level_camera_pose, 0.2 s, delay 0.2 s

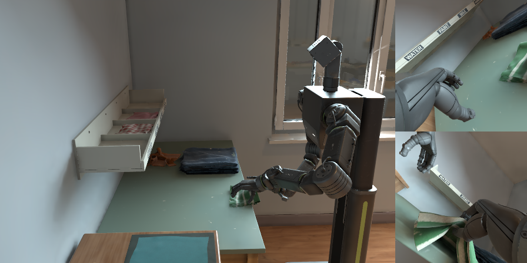R 243 816 1559, -89 46 0, -46 -89 0, 0, tips 14 30 105, 20 43 106, 5 41 106, -10 38 102, -24 87 86. L 176 747 1355, -30 94 15, 85 34 -40, 56, tips 13 -5 104, 18 -74 105, 3 -74 105, -11 -74 102, -24 -76 91. Base. Camera 867, -1 31 95, 100 2 0
R561704640411546500454411500000t500500500i500500500m500500500r500500500l500500500 L544687589470594515585534460056t500500500i500500500m500500500r500500500l500500500 B500500500

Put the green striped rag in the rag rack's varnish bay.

R556697640414552500448414500000t501525489i496485493m499492495 Lm500501500
